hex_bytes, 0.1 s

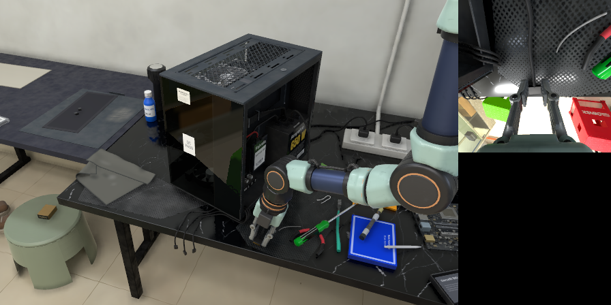R 90 768 697, -18 98 8, 87 20 -45, 24. Base. Camera 789, 1 58 82, 100 -1 0

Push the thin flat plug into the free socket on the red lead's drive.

8058028038067F4801EF4800800800
